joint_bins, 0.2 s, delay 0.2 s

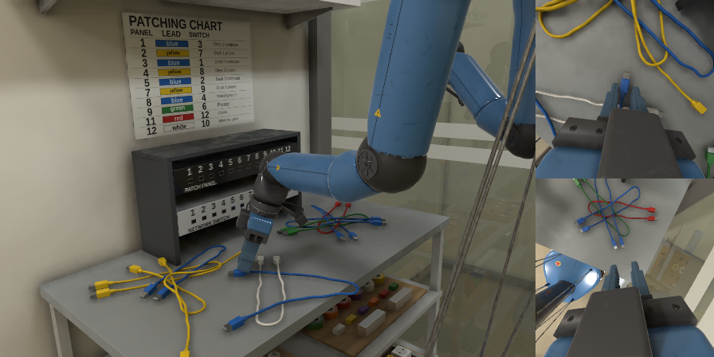R joints 33 -8 136 17 -110 -61, 384 -339 261, 38 7 -92, 56 -81 17, 24. L joints -16 6 78 -19 -75 64, 512 164 31, 25 25 -93, 70 -71 0, 24. Torso joints 800. Base. Camera -140 761 437, 67 -70 -24, -73 -69 -4

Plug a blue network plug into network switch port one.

128 128 128 128 128 128 65 129 129 126 128 129 128 64 128 128 128 128
